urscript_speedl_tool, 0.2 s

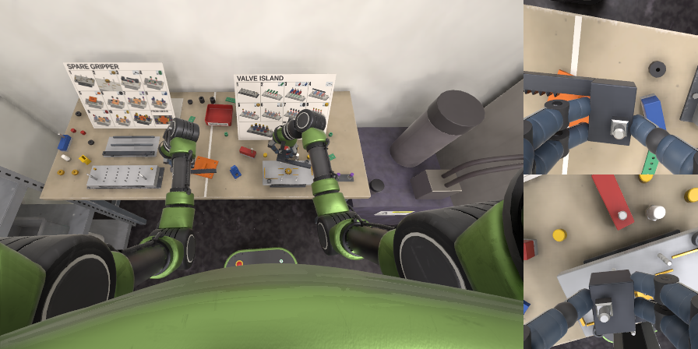R 81 824 452, -1 100 0, 97 1 -23, 27, tips 0 -21 144, 12 23 146, -12 23 146. L -313 821 394, -1 100 0, -100 -1 -7, 27, tips 0 22 144, 12 -22 147, -12 -22 147. Base. Head -4 67. Camera 965, 0 92 39, 100 0 0

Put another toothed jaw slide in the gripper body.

speedl(in_tool([0.001, 0.001, 0.001, 0.00, 0.00, 0.00]), a=5) # right
rq_move(230) # right
set_thumb([0.000, 0.000, 0.000]) # right
set_index([0.000, 0.000, 0.000]) # right
set_middle([0.000, 0.000, 0.000]) # right
speedl(in_tool([-0.001, -0.002, 0.000, 0.00, 0.00, 0.00]), a=5) # left
rq_move(229) # left
set_thumb([0.000, 0.000, 0.000]) # left
set_index([0.000, 0.006, -0.006]) # left
set_middle([0.000, 0.000, 0.000]) # left
set_base([-0.123, -0.192, -0.13])
set_head([0.00, 0.00])
